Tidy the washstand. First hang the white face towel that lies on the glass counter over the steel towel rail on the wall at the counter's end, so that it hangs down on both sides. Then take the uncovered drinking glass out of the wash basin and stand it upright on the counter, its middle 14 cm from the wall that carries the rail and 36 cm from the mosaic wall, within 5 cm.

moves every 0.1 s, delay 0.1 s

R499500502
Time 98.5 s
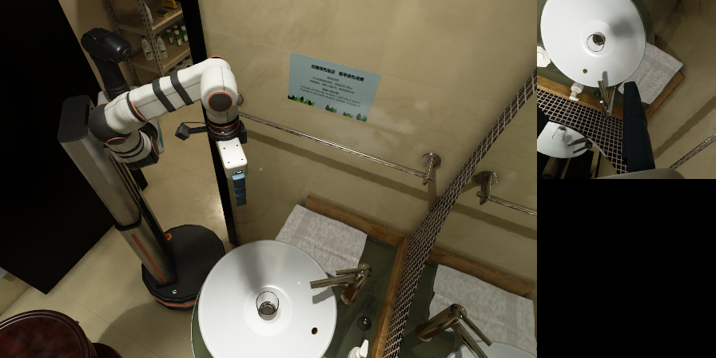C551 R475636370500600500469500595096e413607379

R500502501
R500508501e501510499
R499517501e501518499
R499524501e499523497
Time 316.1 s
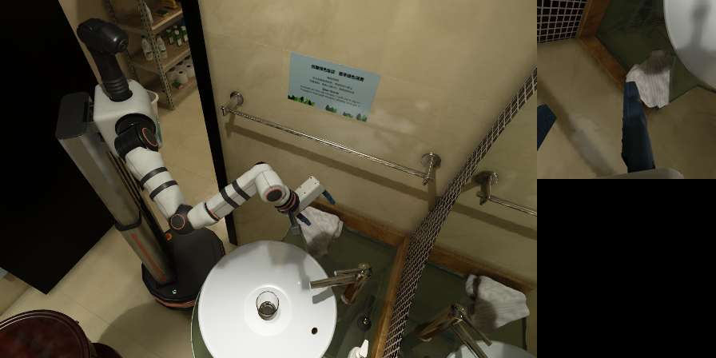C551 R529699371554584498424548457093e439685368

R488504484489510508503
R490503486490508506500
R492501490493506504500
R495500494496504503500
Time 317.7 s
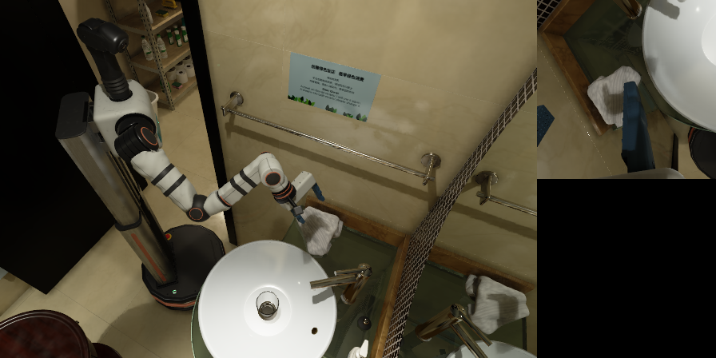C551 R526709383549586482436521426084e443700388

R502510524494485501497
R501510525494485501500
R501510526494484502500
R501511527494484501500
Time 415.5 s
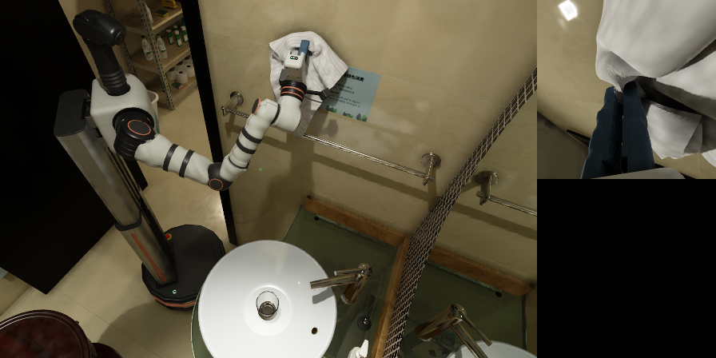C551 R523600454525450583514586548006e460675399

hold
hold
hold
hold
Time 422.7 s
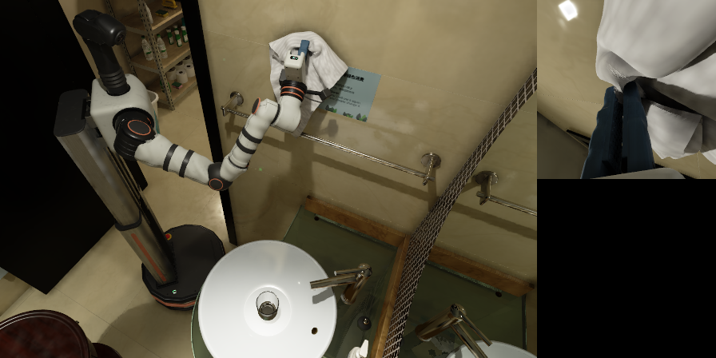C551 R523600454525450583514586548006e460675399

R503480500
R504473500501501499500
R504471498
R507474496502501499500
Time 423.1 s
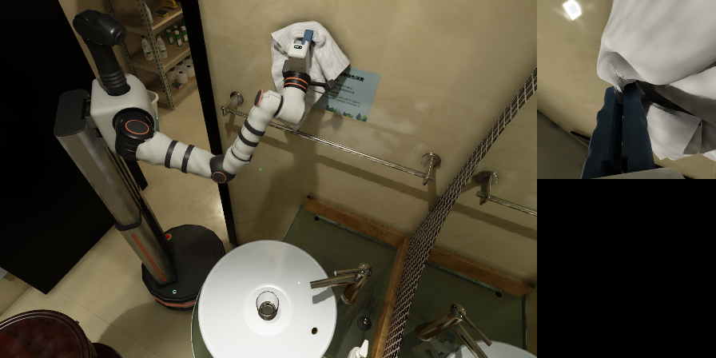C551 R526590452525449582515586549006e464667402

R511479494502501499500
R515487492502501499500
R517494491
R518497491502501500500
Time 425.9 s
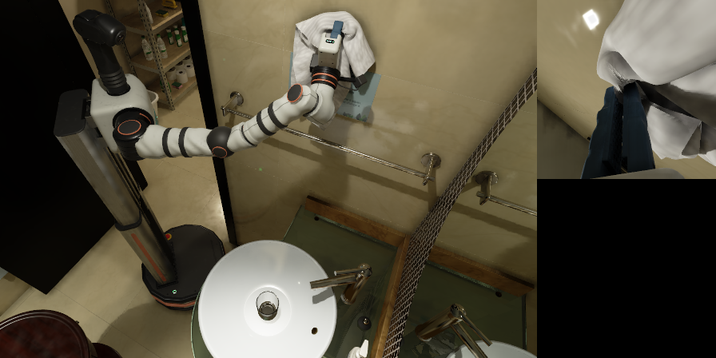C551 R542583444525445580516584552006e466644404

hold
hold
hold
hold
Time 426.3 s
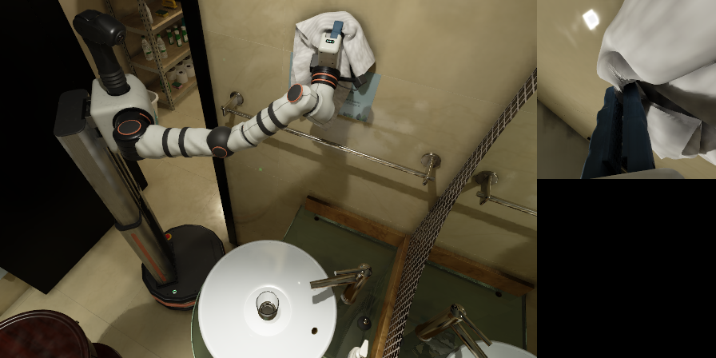C551 R542583444525445580516584552006e466644404

hold
hold
hold
hold
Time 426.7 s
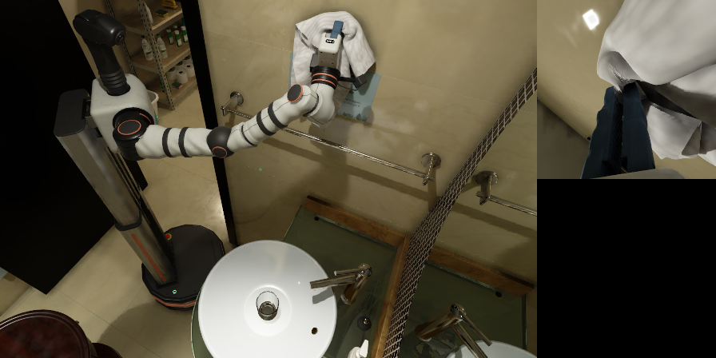C551 R542583444525445580516584552006e466644404

hold
hold
hold
hold
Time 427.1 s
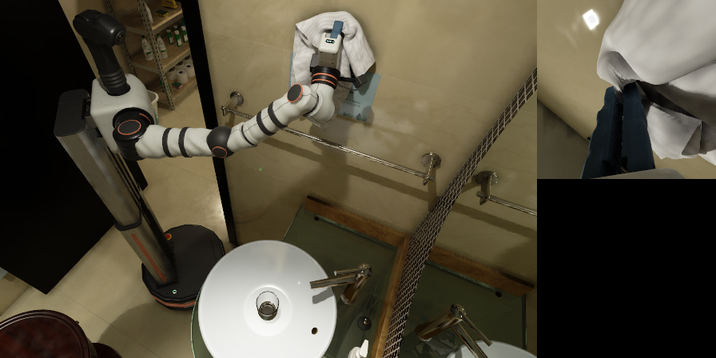C551 R542583444525445580516584552006e466644404

hold
hold
hold
hold
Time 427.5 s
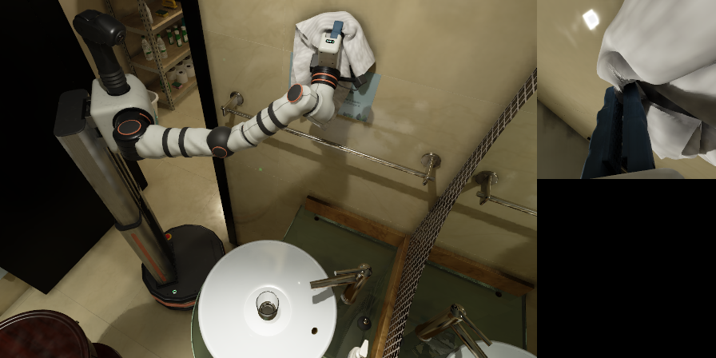C551 R542583444525445580516584552006e466644404

hold
hold
hold
hold
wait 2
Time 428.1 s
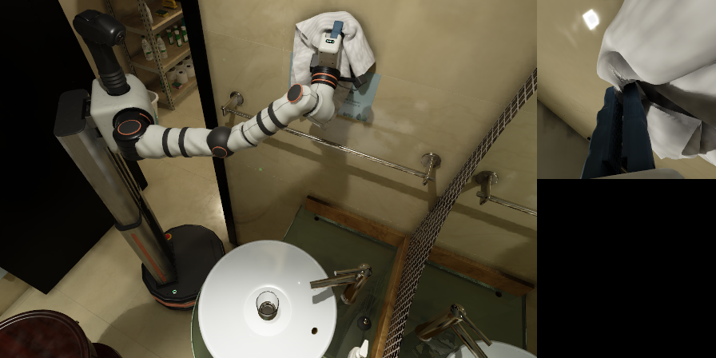C551 R542583444525445580516584552006e466644404

hold
hold
hold
hold
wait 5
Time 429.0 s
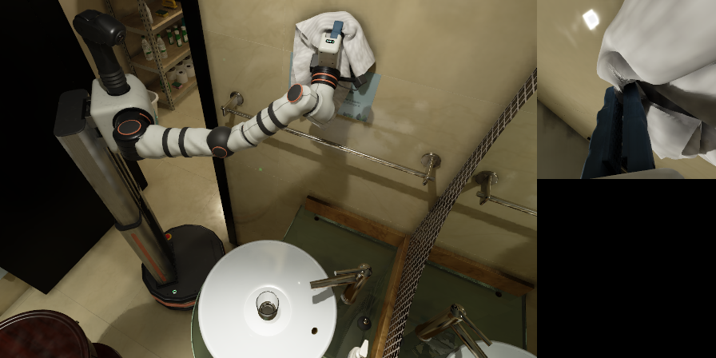C551 R542583444525445580516584552006e466644404

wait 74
R500500503501500499500
R502502505502500499500
R502506504502500499500
R501509503
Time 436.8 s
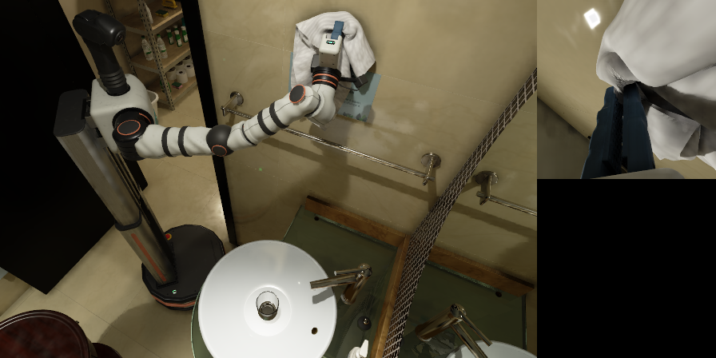C551 R542584445524443579517582554006e466643405

R501512503
R500513503
R499513504
R499513504499500500500
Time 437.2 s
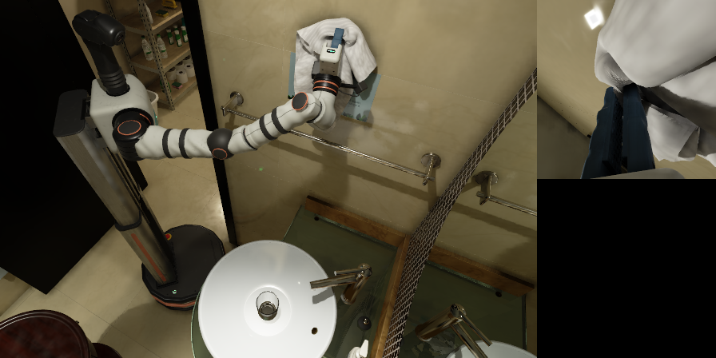C551 R543589445524443578517582555006e466648404

R499513503
R499512503499499500500
R500507503
hold
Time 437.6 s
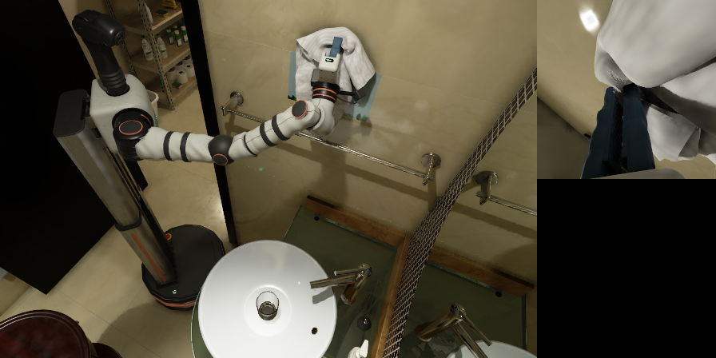C551 R543594445524443579517582554006e466651404

R499500504
hold
hold
hold
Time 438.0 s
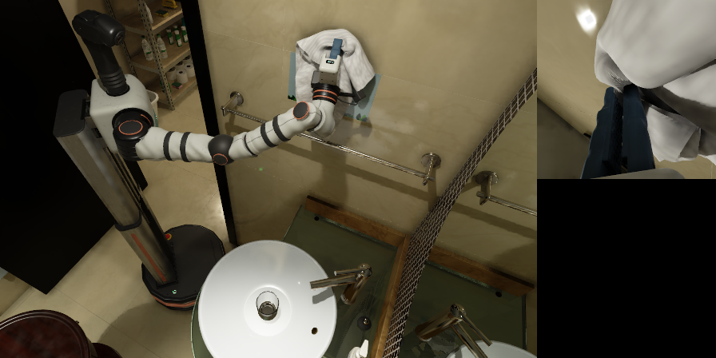C551 R543594445524443579517582554006e466651404

hold
hold
hold
hold
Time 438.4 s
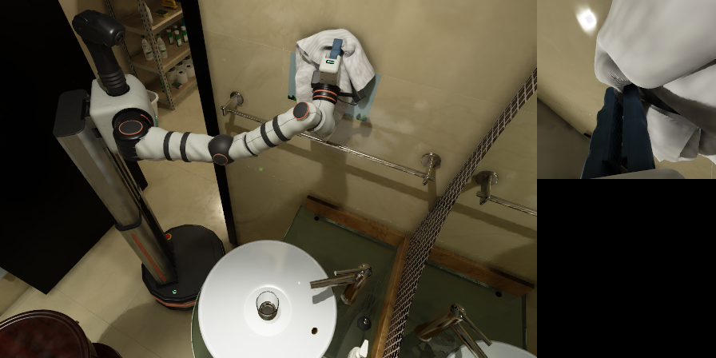C551 R543594445524443579517582554006e466651404

hold
hold
hold
hold
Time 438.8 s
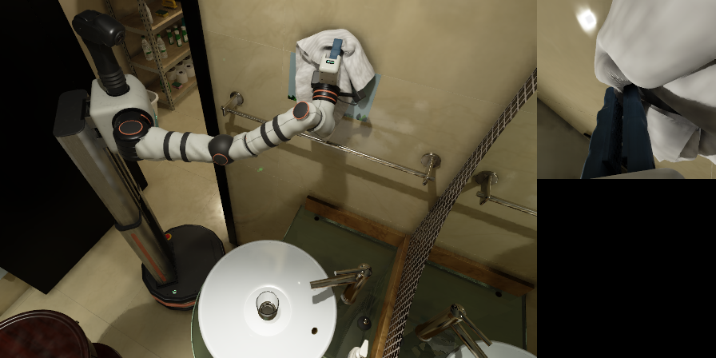C551 R543594445524443579517582554006e466651404

hold
hold
hold
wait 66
R497493503501501500500
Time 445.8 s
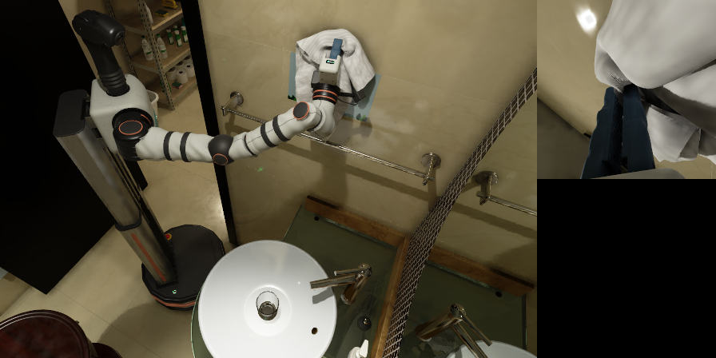C551 R543594445524443579517582554006e466651404

R496487503503501500500
R495484503505500499500
R494484504507500498500
R494488504507501498500
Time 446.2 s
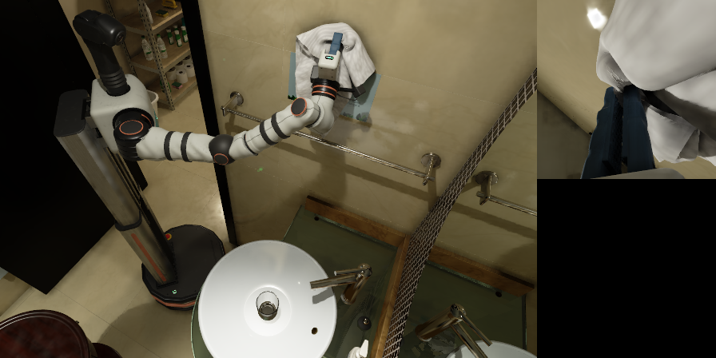C551 R542589445524438575518578559006e466651404

R495492503507501498500
R495493503507500498500
R495494504507500498500
R494494504506500497500
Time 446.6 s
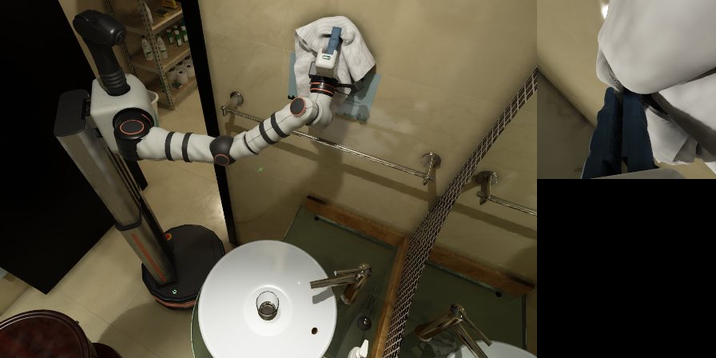C551 R541586445523431568521572566005e466654405

R493493504506500497500
R493494504506499498500
R494496504505499498500
R496497503503500499500
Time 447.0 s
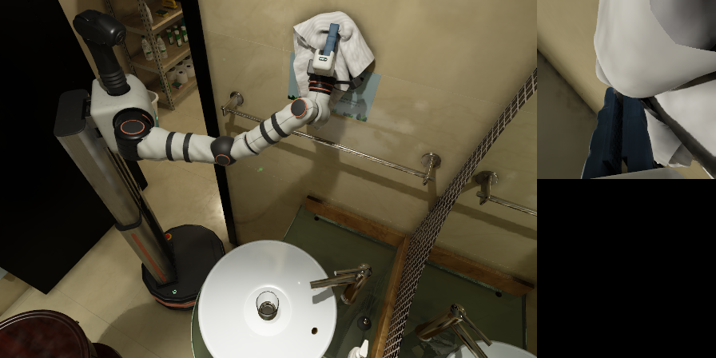C551 R539584446520425563523566572005e466655407

hold
hold
hold
hold
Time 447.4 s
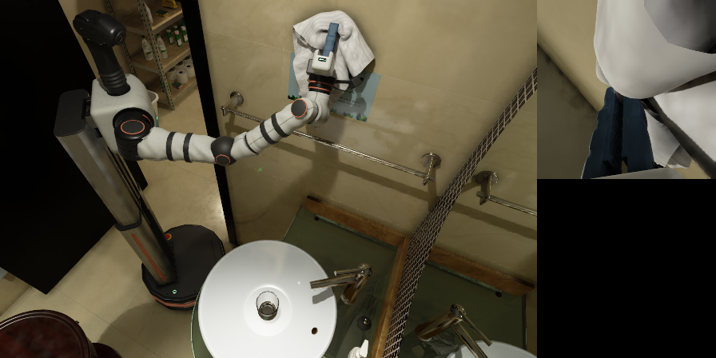C551 R539584446520424562523565572005e466655407

hold
hold
hold
hold
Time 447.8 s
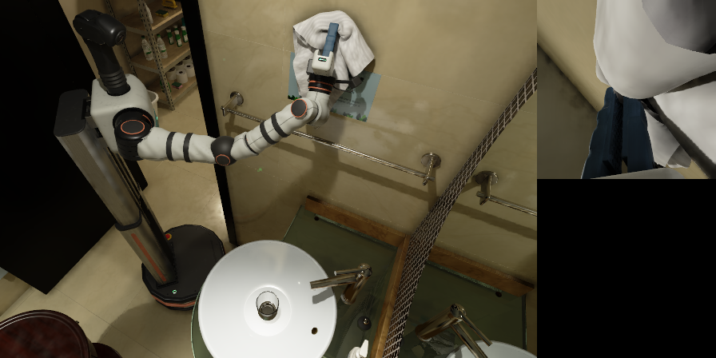C551 R539584446520424562523565572005e466655407

hold
hold
hold
hold
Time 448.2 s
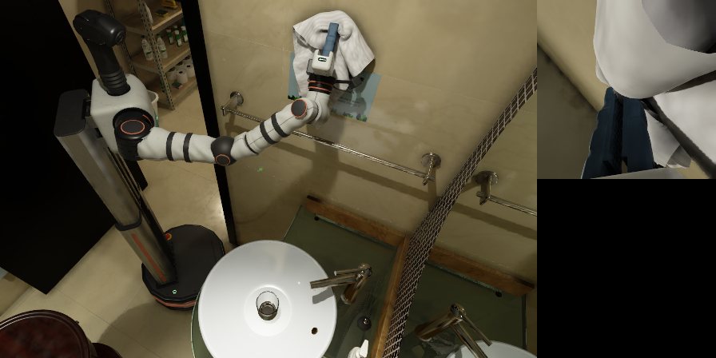C551 R539584446520424562523565572005e466655407

hold
hold
hold
hold
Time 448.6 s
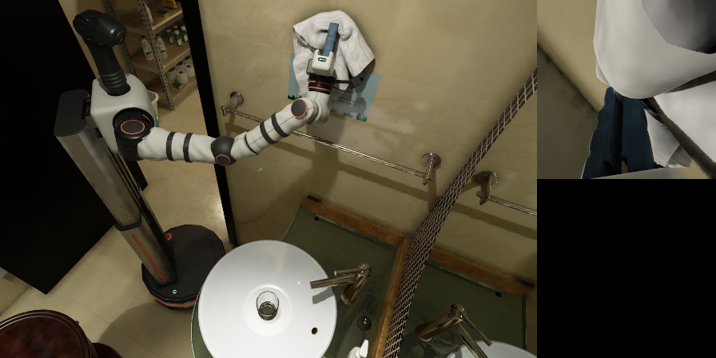C551 R539584446520424562523565572005e466655407

hold
R500502500501501499500
R503505498501502499500
R506506497501503500500
R506505496501503500500
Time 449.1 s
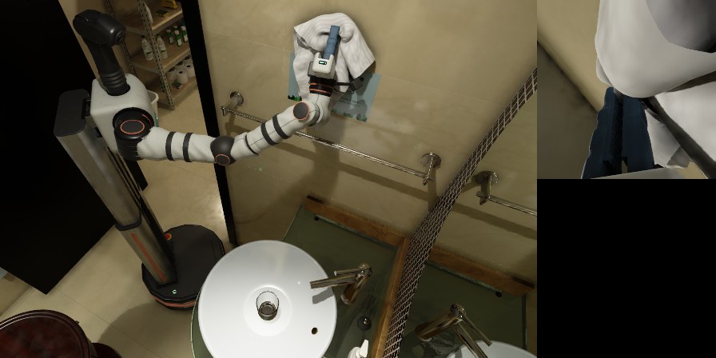C551 R541586445521424561525564572005e466655406

R505505496501503499500
R504504497
R502501499
R499499500500501500500
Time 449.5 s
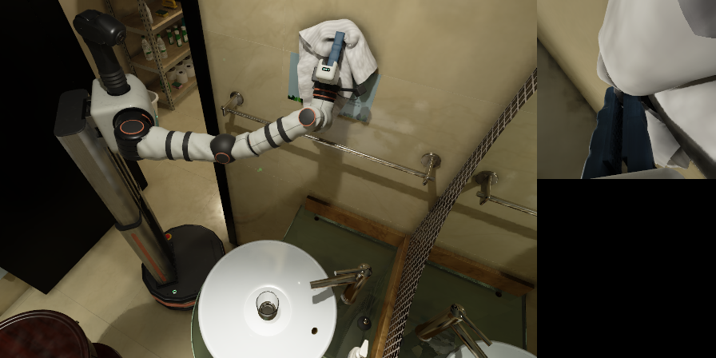C551 R544588443522423560527564572005e466652406

hold
hold
hold
hold
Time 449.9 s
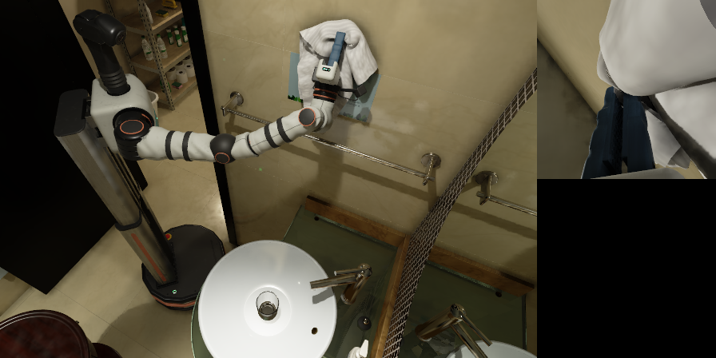C551 R544588443523423560527564572005e466652406

R496499502
hold
hold
hold
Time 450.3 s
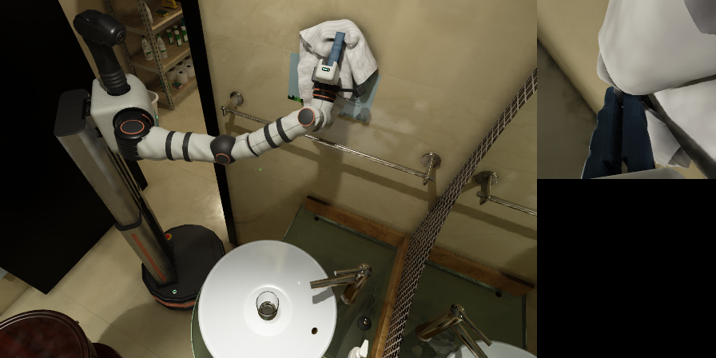C551 R544588443523423560527564572005e466653406

hold
hold
hold
hold
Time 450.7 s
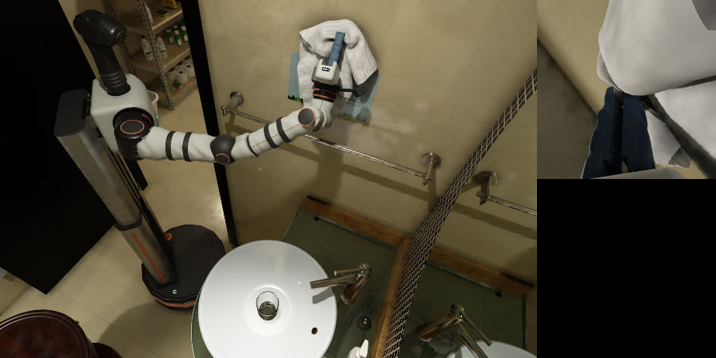C551 R544588443523423560527564572005e466653406

hold
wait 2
R497498502501497501500
R497498502502494504500
R497497501502493505500
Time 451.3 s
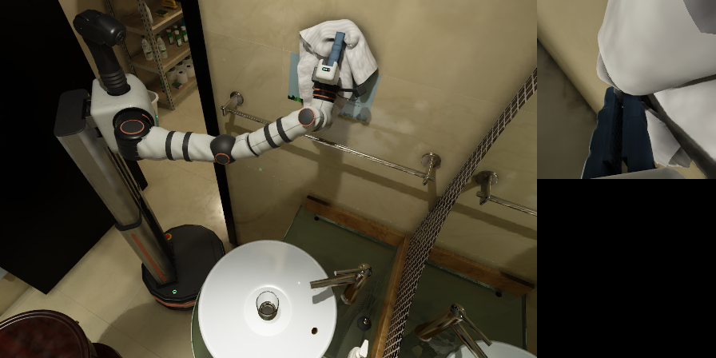C551 R544588443522423560524564573005e466653406

R497497501502492506500
R497497501503492506500
R497497501503492506500
R497498502503491507500
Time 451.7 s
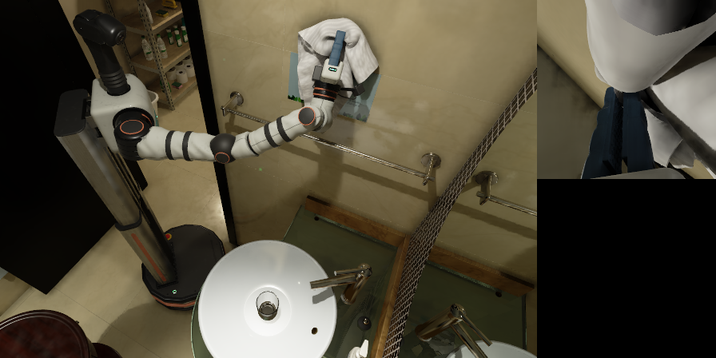C551 R544587443522423560510563577005e466652406

R497498501502491507500
R498498501502491506500
R498498501502492506500
R497498502502493506500
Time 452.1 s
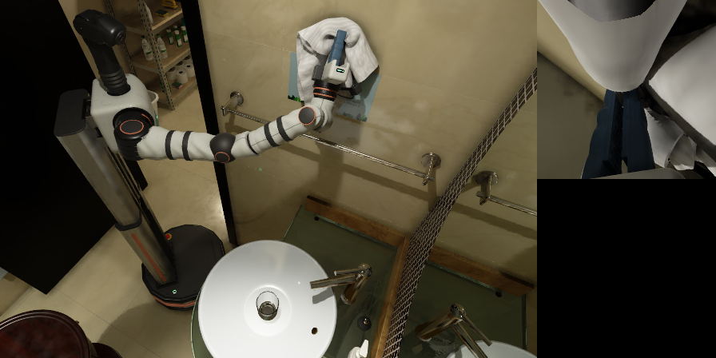C551 R544587443522423560493560580005e466651406

R497498502502494504500
R497499501501497502500
R497499502
hold
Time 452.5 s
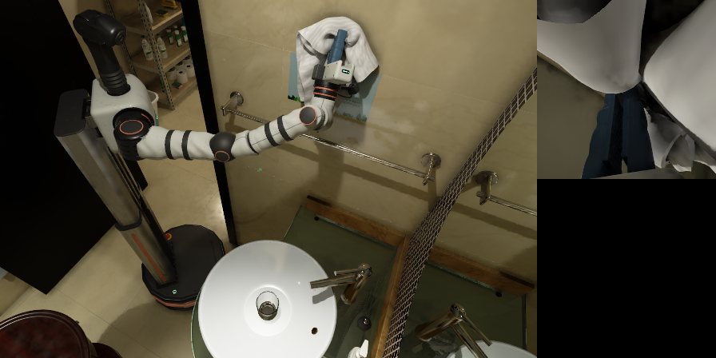C551 R543587443522423560485558580005e466651406

hold
hold
hold
hold
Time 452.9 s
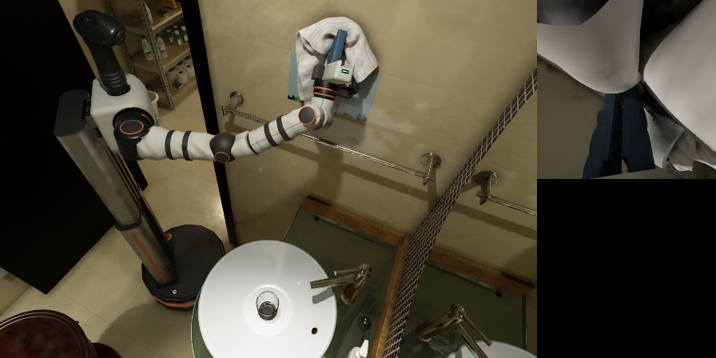C551 R543587443522423560485558580005e466651406

hold
hold
hold
hold
hold
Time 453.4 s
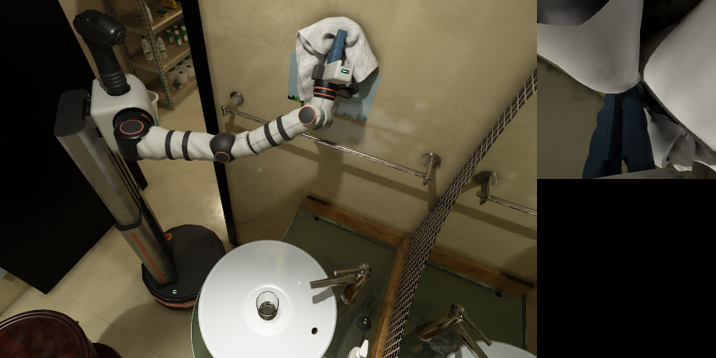C551 R543587443522423560485558580005e466651406

hold
R499500503500499501500
R500501505500498502500
R499505505
R499510504
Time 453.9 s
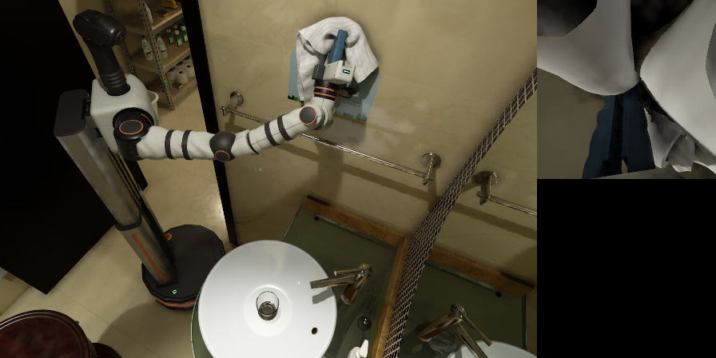C551 R544588444522423560483558580005e466651407

R498514502
R497516501
R497516501
R496515501
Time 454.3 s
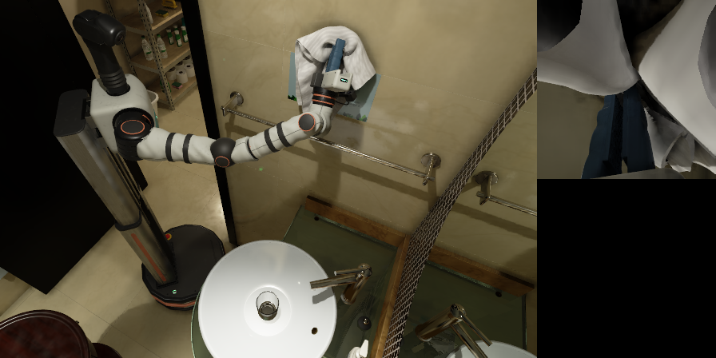C551 R544595444522423560483558580005e466657405

R496513501
R497510501
R498506501
hold
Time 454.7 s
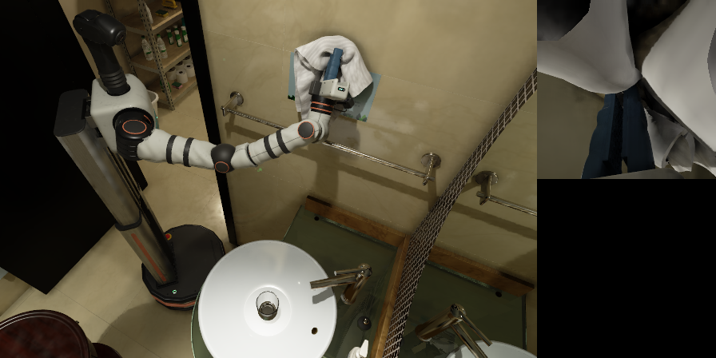C551 R543599444522423560483558580005e465661405

R498499502
hold
hold
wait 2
R498487501
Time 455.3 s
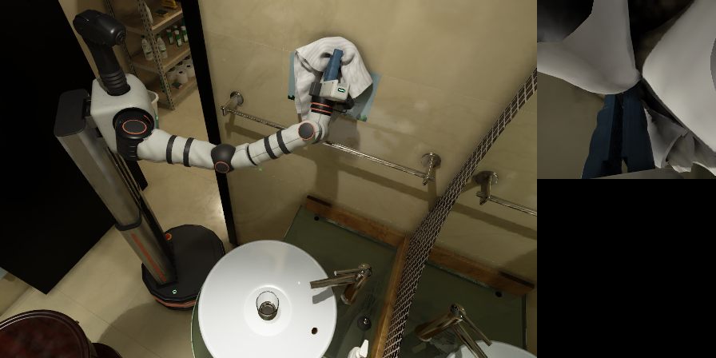C551 R543599444522423560483558580005e465661405

R498476500501499500500
R497471500
R495471499
R491475494500500501500
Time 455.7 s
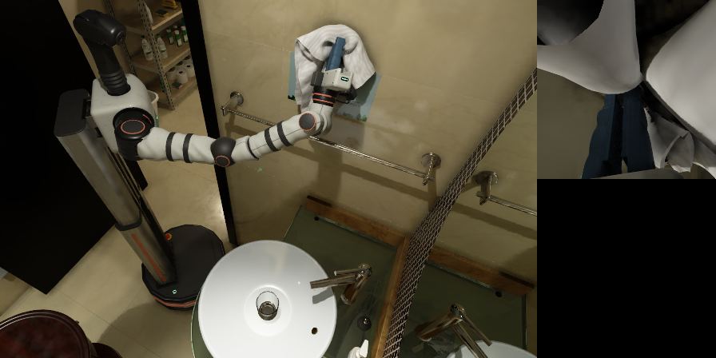C551 R543588443521423560482558580005e466654406

R488480488
R486487482
R486492482
R493496497
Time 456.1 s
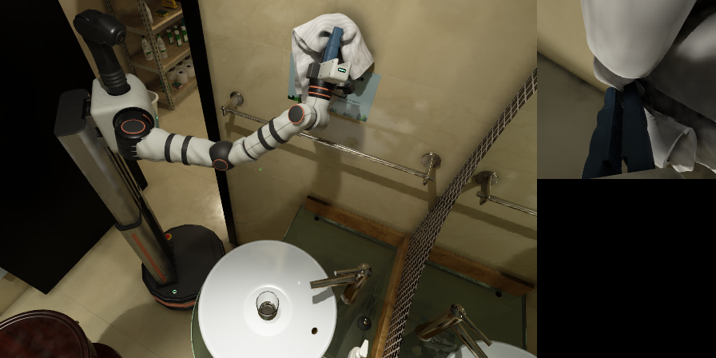C551 R538582436522423560482558580005e465657401

R503498515
R509500525
R510505524
R506516515
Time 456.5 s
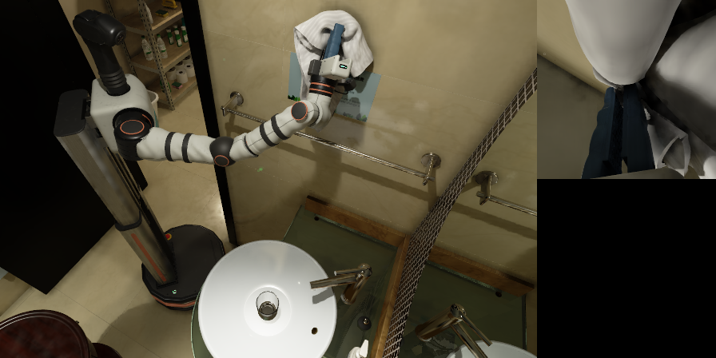C551 R542583444522423560482557580005e466652406

R502528505
R501540500499500500500
R501547499497499501500
R499543500495499502500
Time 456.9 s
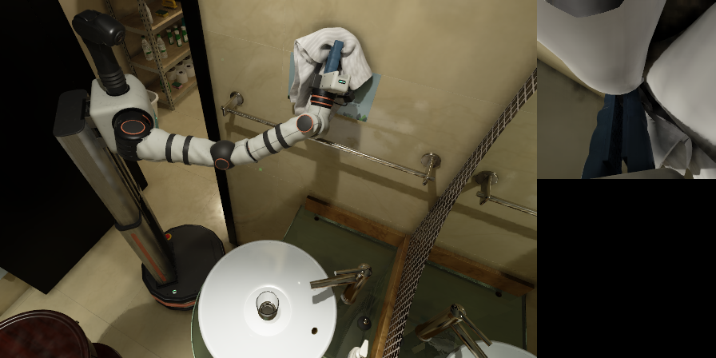C551 R543599444523424561482558579005e465661405

R497536499492499503500
R497527498490499503500
R498518497489499503500
R499511498491500503500
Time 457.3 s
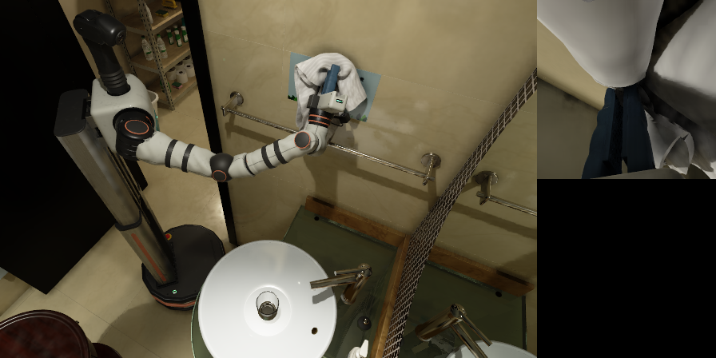C551 R543612443525434571479567571005e463667400

R499507499493500503500
R499503500496500502500
hold
R498499501499500500500
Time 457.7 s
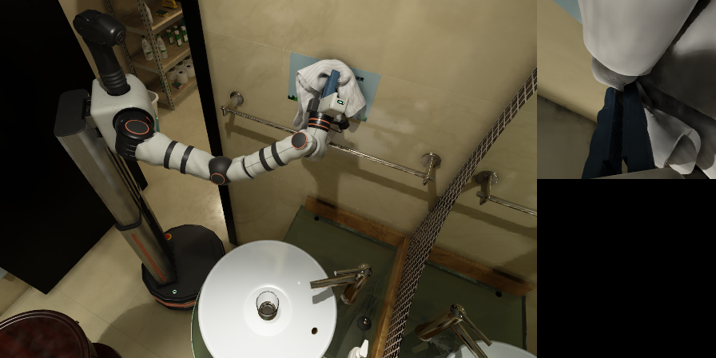C551 R544614442527439574477571566005e463668399

hold
hold
hold
hold
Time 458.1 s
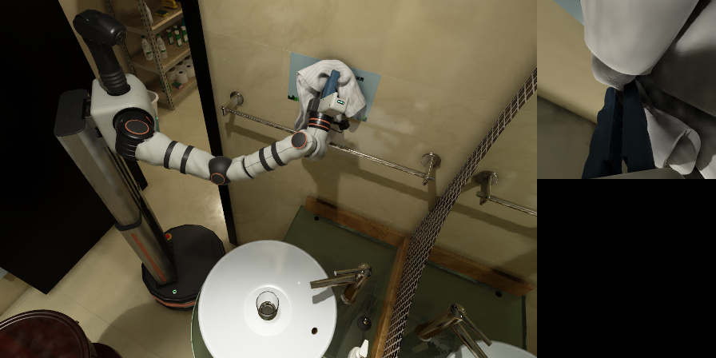C551 R544614442527440575477571566005e463668398

hold
hold
hold
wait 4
R496490502499500501500
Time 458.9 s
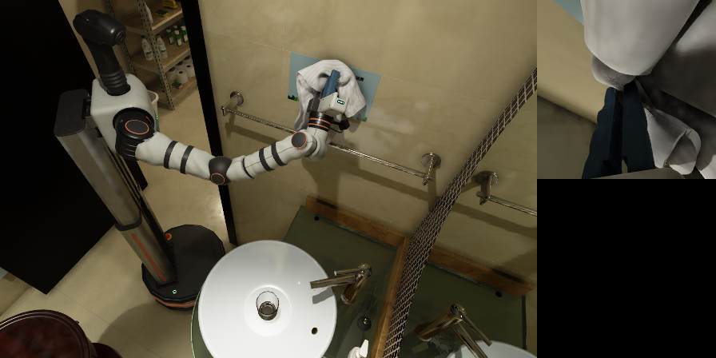C551 R544614442527440575477571566005e463668398

R494481502498500502500
R493477502497500502500
R492476502497500502500
R493475501497500502500
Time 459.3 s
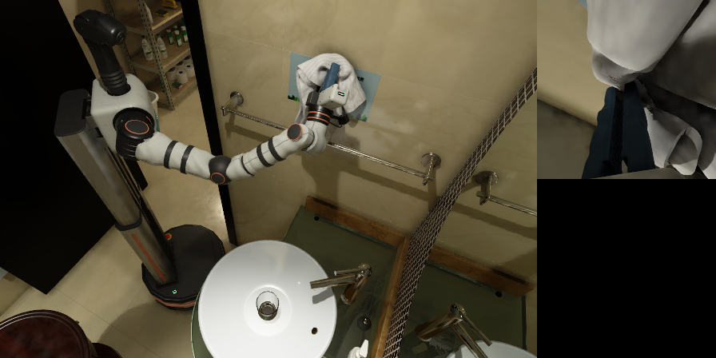C551 R542607442529443577475573564005e463666398

R494475501497500503500
R494479502499498505500
R495484502501496507500
R496487501502495508500
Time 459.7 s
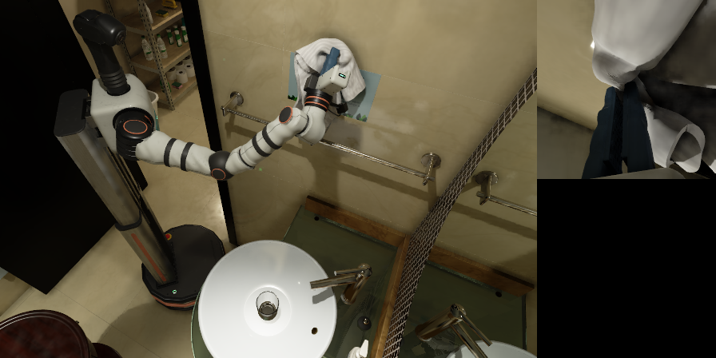C551 R540597442530446579469573561005e464661399

R497490501502495508500
R498491502502495508500
R498491502503495508500
R498490502503495509500
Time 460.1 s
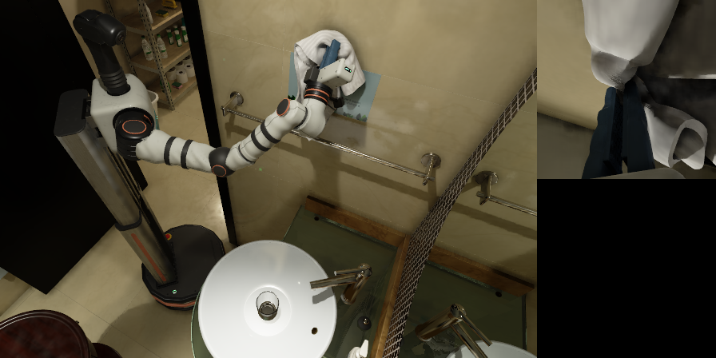C551 R540593442530448580456566561005e465659400

R498490501503494509500
R498491501503494508500
R497491501503495508500
R497491502503495509500
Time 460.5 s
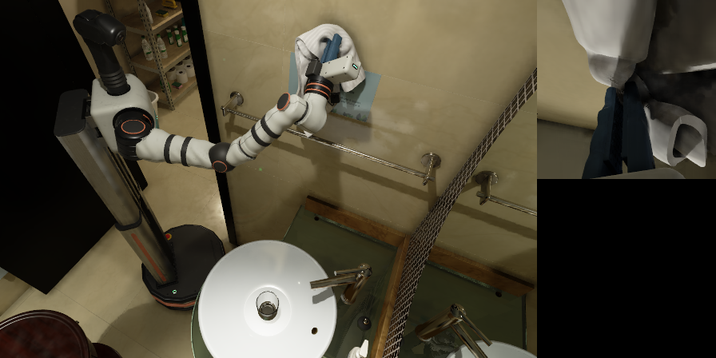C551 R540589442530448580443557559005e466655401

R497491502503495509500
R498491502503495508500
R498491501504495507500
R498492501505496505500
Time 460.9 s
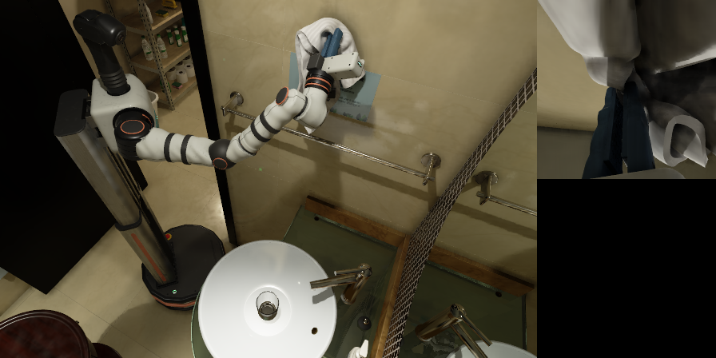C551 R540586443531448580432546556005e466652402

R498494502506498502500
R498494503507498500500
R498495504508498499500
R498496504508499498500
